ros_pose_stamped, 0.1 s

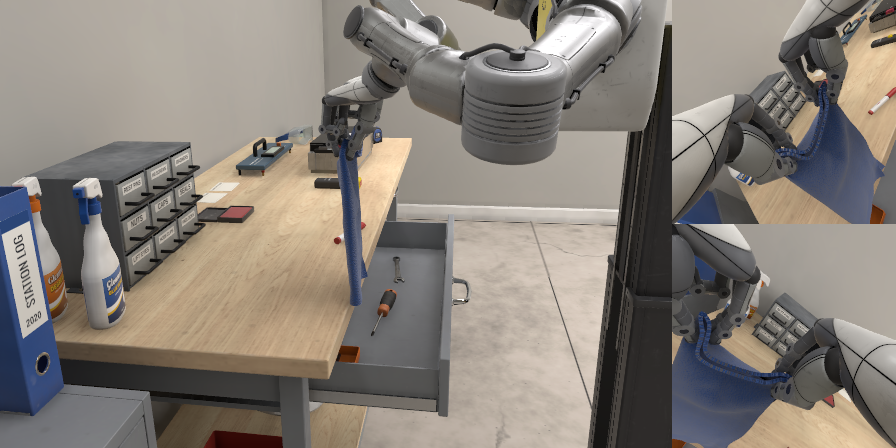R 482 76 456, 23 2 -97, 97 6 23, 3, tips 16 38 135, 26 57 135, 7 58 135, -11 43 70. L 475 191 456, 19 -12 -97, -82 53 -23, 4, tips 17 -40 135, 26 -60 135, 7 -60 135, -11 -44 71. Camera 282 1288 688, 18 -93 -32, -98 -18 -3
right_pose: {position: {x: 0.4816, y: 0.0759, z: 0.4564}, orientation: {x: 0.679, y: 0.726, z: 0.085, w: 0.076}}
right_gripper: {position: 0.0034}
right_thumb: {thumb_x: 0.0165, thumb_y: 0.0383, thumb_z: 0.1350}
right_index: {index_x: 0.0258, index_y: 0.0574, index_z: 0.1354}
right_middle: {middle_x: 0.0069, middle_y: 0.0585, middle_z: 0.1352}
right_ring: {ring_x: -0.0106, ring_y: 0.0434, ring_z: 0.0698}
left_pose: {position: {x: 0.4750, y: 0.1915, z: 0.4560}, orientation: {x: -0.474, y: 0.873, z: -0.100, w: 0.055}}
left_gripper: {position: 0.0040}
left_thumb: {thumb_x: 0.0167, thumb_y: -0.0398, thumb_z: 0.1348}
left_index: {index_x: 0.0261, index_y: -0.0595, index_z: 0.1354}
left_middle: {middle_x: 0.0068, middle_y: -0.0604, middle_z: 0.1351}
left_ring: {ring_x: -0.0109, ring_y: -0.0435, ring_z: 0.0706}

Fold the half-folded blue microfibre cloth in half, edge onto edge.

right_pose: {position: {x: 0.4651, y: 0.0759, z: 0.4656}, orientation: {x: 0.679, y: 0.726, z: 0.078, w: 0.075}}
right_gripper: {position: 0.0000}
right_thumb: {thumb_x: 0.0168, thumb_y: 0.0408, thumb_z: 0.1338}
right_index: {index_x: 0.0247, index_y: 0.0564, index_z: 0.1351}
right_middle: {middle_x: 0.0069, middle_y: 0.0580, middle_z: 0.1349}
right_ring: {ring_x: -0.0106, ring_y: 0.0434, ring_z: 0.0699}
left_pose: {position: {x: 0.4585, y: 0.1917, z: 0.4650}, orientation: {x: -0.470, y: 0.876, z: -0.096, w: 0.050}}
left_gripper: {position: 0.0017}
left_thumb: {thumb_x: 0.0170, thumb_y: -0.0422, thumb_z: 0.1340}
left_index: {index_x: 0.0256, index_y: -0.0582, index_z: 0.1347}
left_middle: {middle_x: 0.0068, middle_y: -0.0598, middle_z: 0.1348}
left_ring: {ring_x: -0.0109, ring_y: -0.0435, ring_z: 0.0707}
